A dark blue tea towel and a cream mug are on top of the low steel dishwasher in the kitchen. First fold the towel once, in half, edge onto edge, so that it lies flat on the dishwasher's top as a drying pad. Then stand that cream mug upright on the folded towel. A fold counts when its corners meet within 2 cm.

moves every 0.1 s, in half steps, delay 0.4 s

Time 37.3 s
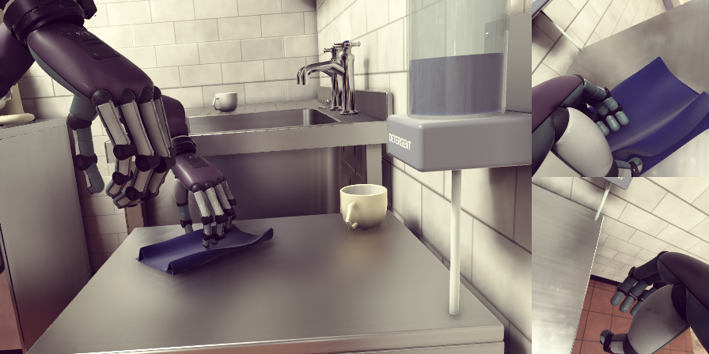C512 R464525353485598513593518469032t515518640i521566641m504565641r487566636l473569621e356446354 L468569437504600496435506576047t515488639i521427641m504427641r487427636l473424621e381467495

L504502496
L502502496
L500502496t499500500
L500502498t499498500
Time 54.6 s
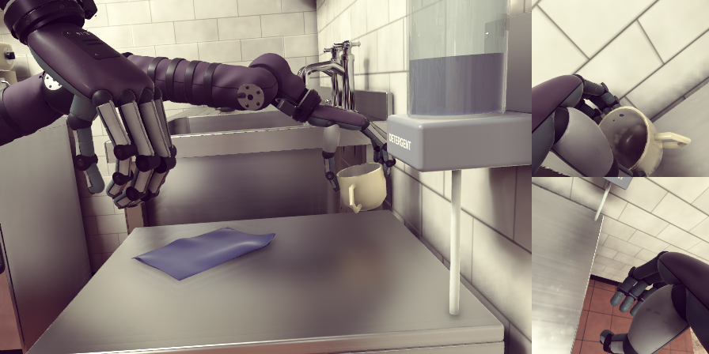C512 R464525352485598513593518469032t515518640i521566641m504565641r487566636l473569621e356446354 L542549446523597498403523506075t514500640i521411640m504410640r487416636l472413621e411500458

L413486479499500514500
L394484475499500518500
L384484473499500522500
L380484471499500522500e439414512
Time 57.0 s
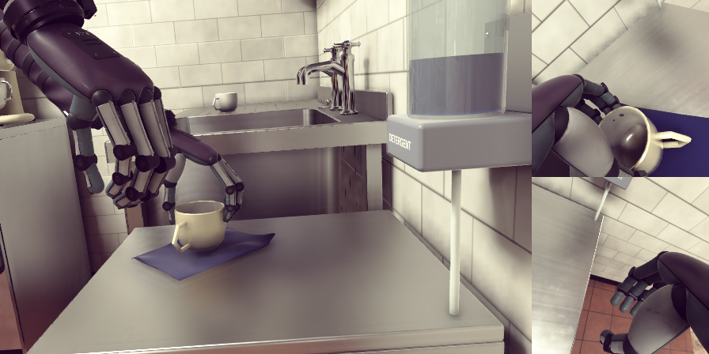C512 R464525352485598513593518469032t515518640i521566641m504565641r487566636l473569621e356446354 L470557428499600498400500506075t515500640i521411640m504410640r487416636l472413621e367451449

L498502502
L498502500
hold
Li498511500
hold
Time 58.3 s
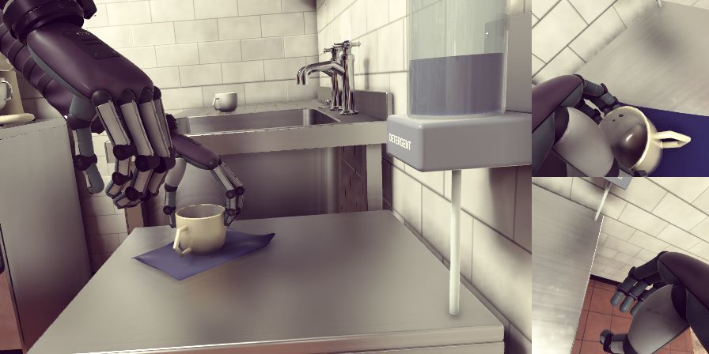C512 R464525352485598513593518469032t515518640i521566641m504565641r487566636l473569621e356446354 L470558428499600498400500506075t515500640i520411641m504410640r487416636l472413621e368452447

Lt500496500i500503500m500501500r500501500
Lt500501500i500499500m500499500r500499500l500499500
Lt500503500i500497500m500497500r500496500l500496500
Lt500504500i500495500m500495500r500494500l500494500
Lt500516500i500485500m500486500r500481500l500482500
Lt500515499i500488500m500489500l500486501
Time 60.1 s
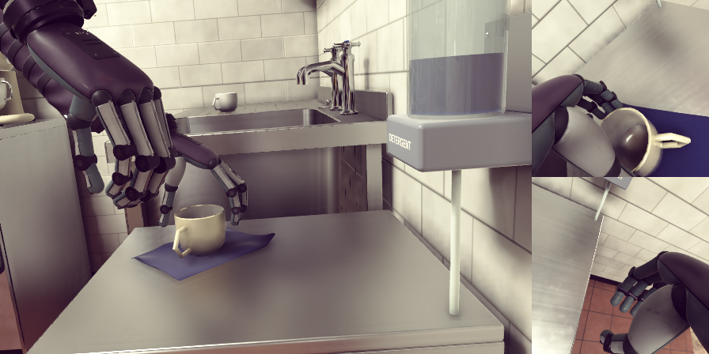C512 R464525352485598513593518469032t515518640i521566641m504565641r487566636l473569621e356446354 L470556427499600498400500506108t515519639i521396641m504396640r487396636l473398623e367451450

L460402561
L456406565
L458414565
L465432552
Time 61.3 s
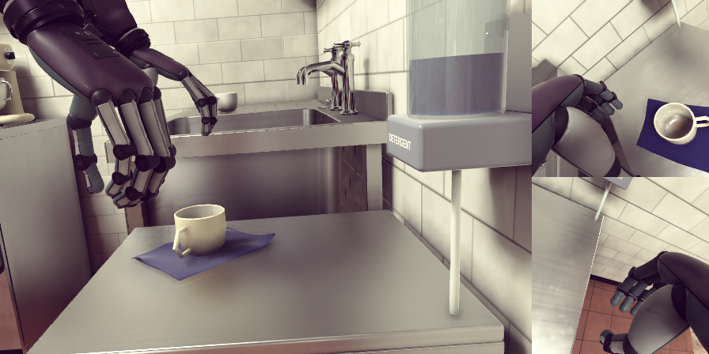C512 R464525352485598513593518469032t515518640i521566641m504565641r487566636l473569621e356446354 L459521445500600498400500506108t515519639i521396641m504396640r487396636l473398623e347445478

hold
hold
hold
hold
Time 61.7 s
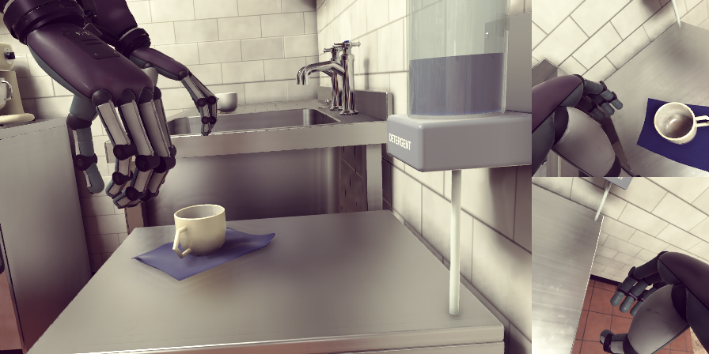C512 R464525352485598513593518469032t515518640i521566641m504565641r487566636l473569621e356446354 L459521445499600498400500506108t515519639i521396641m504396640r487396636l473398623e347445478

hold
hold
hold
hold
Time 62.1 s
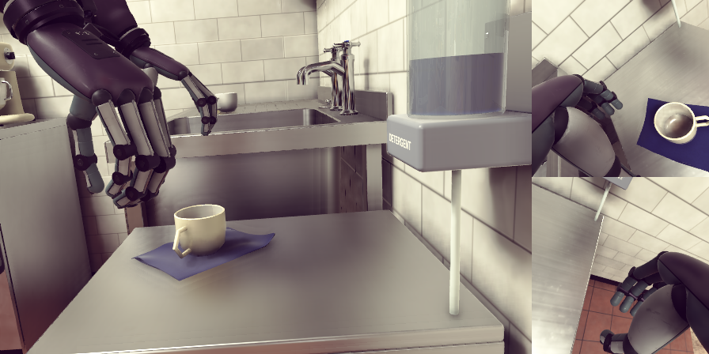C512 R464525352485598513593518469032t515518640i521566641m504565641r487566636l473569621e356446354 L459521445499600498400499506108t515519639i521396641m504396640r487396636l473398623e347445478

done
